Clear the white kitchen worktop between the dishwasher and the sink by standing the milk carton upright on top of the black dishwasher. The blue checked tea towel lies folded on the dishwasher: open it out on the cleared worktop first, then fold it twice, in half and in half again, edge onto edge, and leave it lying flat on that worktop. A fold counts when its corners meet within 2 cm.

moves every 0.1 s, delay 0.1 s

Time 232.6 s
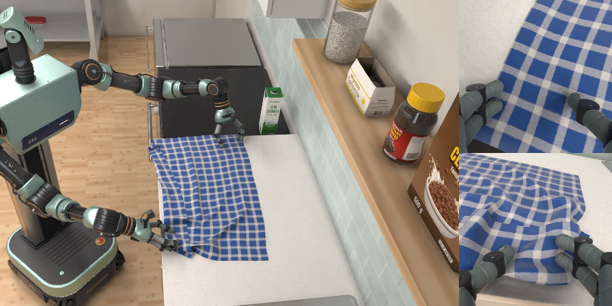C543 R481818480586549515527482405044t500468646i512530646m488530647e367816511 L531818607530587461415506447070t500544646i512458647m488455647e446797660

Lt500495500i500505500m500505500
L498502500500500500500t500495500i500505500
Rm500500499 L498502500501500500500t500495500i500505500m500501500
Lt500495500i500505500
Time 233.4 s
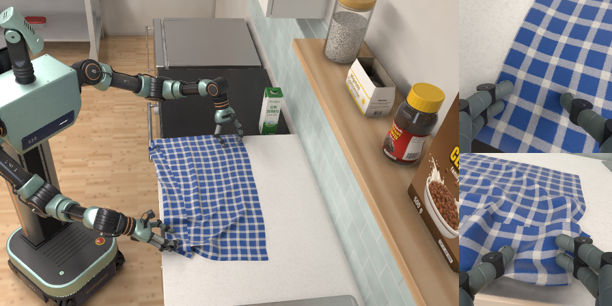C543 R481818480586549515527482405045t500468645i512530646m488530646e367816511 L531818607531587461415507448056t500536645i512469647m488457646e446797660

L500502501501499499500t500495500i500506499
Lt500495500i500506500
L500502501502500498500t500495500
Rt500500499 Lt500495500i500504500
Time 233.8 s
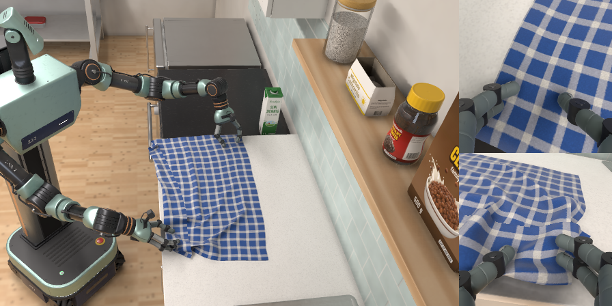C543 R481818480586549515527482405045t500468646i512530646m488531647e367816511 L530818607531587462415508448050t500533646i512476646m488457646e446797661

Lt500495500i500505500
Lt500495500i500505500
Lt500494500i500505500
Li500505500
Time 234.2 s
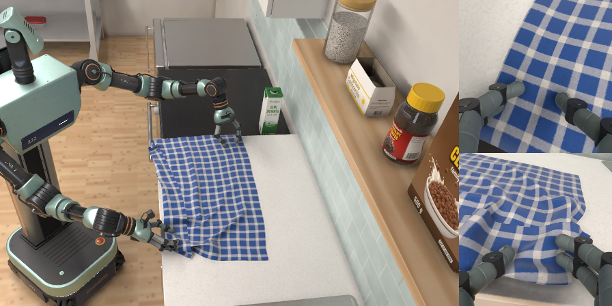C543 R481818480586549515527482405045t500468645i512530646m488530647e367816511 L531818607532587462415509448045t500531646i512481647m488457646e445798661

Lt500494500i500505500
Lt500494500i500505500
Rt500500501 Lt500494500i500505500
Lt500494500i500505500
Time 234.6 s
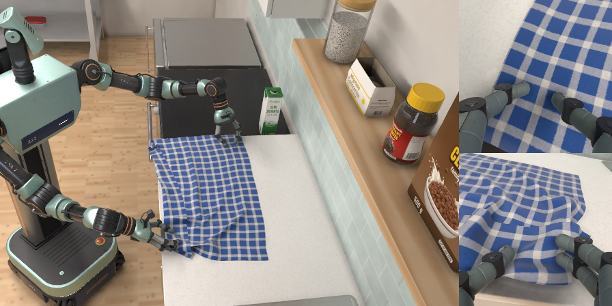C543 R481818480586549515527482405045t500468645i512530646m488530647e367816511 L531818607532587463415509448038t500526646i512486647m488457646e445798661

Lt500494500i500505500
Lt500494500i500505500
Lt500494500i500505500
Lt500494500i500504500
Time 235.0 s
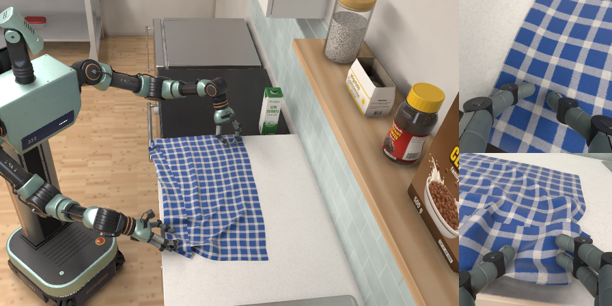C543 R481818480586549515527482405045t500468646i512530646m488530647e367816511 L531818607533587463415509448029t500520646i512492647m488457646e445798661

Lt500494500
Lt500494500
Lt500494500
Lt500494500
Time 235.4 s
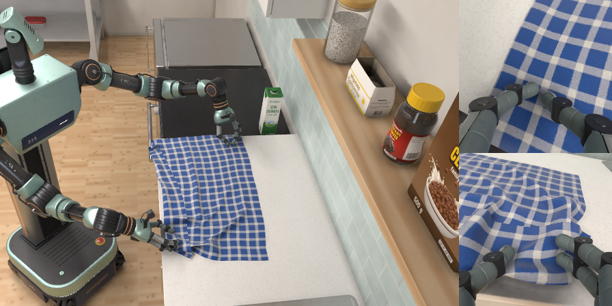C543 R481818480586549515527482405045t500469646i512530646m488530647e367816511 L531818607533587463415510448021t500514646i512496647m488457646e445798661

Lt500494500
Rt500500499 Lt500496500m500501501
Lt500488493i500510495m500512499
Lt500478486i500519490m500523497
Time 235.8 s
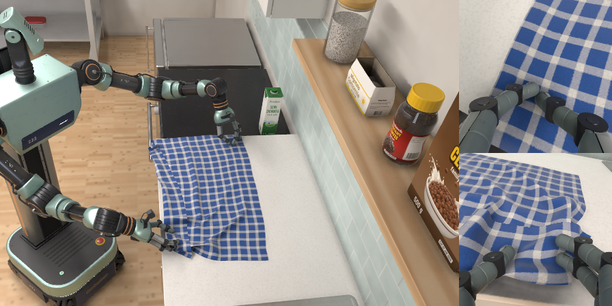C543 R481818480586549515527482405044t500469646i512530646m488530647e367816511 L531818607533587463415510448014t500507646i512496647m488457646e445798661

Lt500472480i500526485m500529494
Lt500476484
Lt500481488i500524487m500514497
Rt500500501 Li500519490m500507499
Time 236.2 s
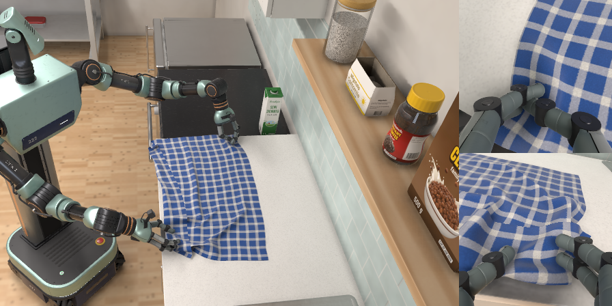C543 R481818480586549515527482405044t500469645i512530646m488531647e367816511 L531819607533587463415510448000t500492637i512504643m488482642e445798661

Lt500486492
Lt500485491m500506499
Lt500485490i500517489m500507498
Rt500499500 L498499499501500498500t500485489m500508497
L498499499504500493500i500518488m500509497
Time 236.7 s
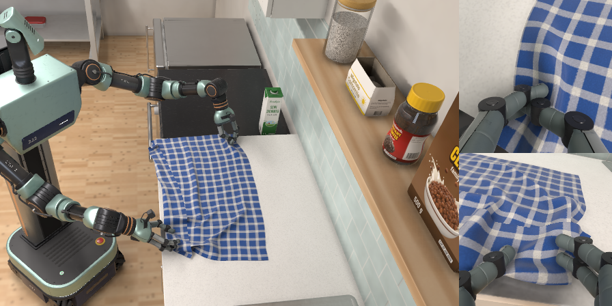C543 R481818480586549515527482405044t500469646i512530646m488531647e367816511 L531819607533587464415511448000t500488638i512505644m488484643e445798661

L498497499504500493500
L498495499502500496500t500490494i500514492m500505499
L499495500t500495497i500509495m500500501
L499494500t500498499i500507496m500498501
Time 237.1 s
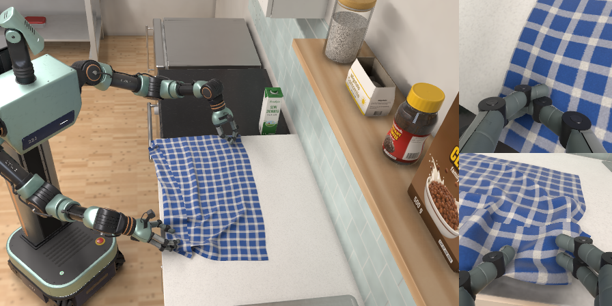C543 R481818480586549515527482405045t500468646i512530646m488531647e367816511 L531818607540586467417519448000t500488638i512506643m488483643e444798663

L499493500t500494496i500510494m500501499
L498492500t500495495i500509493m500505498
Rm500500499 L498494500t500493493i500512491m500508497
L499496499t500491492i500514490m500510497
